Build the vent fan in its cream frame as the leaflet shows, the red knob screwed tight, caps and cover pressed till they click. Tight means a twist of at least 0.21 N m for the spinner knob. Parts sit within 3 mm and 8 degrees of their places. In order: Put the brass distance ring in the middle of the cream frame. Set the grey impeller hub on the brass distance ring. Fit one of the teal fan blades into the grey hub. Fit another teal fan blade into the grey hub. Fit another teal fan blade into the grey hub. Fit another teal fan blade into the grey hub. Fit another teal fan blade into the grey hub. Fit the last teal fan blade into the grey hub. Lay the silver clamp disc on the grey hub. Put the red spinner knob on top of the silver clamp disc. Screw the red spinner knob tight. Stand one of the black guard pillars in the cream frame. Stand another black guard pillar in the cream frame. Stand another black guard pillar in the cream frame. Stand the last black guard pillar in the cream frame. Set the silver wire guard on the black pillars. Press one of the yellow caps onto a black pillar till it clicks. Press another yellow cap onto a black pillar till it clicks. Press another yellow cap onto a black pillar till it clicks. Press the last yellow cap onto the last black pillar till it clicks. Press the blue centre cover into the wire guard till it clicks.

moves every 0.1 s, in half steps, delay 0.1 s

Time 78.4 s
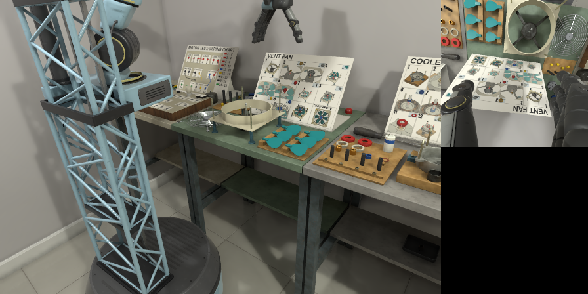C527 R557542569501600500422500563152t500408676i530590678m500590678r470590678e466421518

hold
Ri500503499r500503499
Ri500513494r500513494
Ri500520490r500520490
Ri500527483r500527483
Ri500521485r500521485
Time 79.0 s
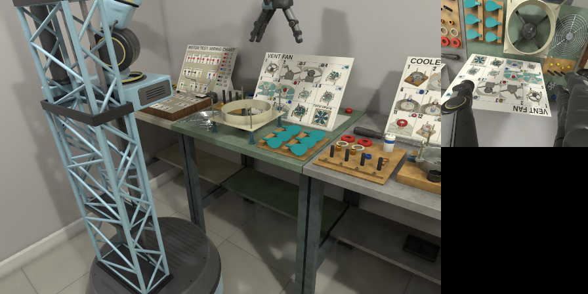C527 R557542569501600500422500563152t500408676i530606671m500590678r470606671e466421518

Ri500513490r500513490
Ri500507494r500507494
hold
hold
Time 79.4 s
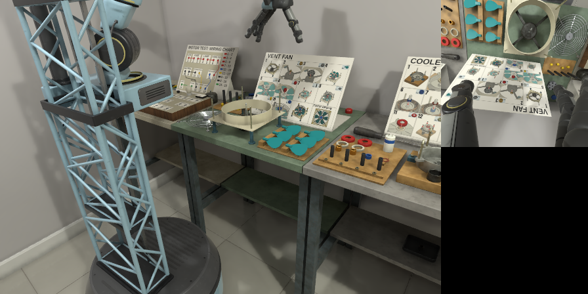C527 R557542569501600501422500563152t500407676i530624658m500590678r470624658e466421518

R489510512500496500500
R473524528500488500500
R451542551501478503500
R435556567503470504500
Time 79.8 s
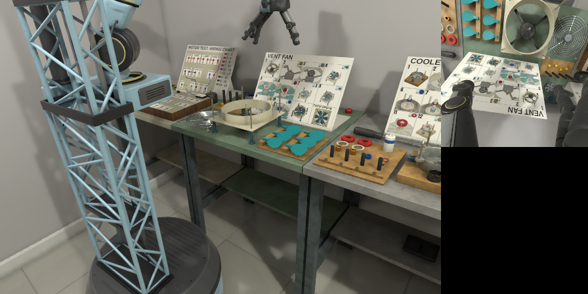C527 R554545573500600501419500559152t500407676i530625657m500590678r470625657e466421519

R427566576503468506500
R425570582505466507500
R425568582504466509500
R423568581505466512500
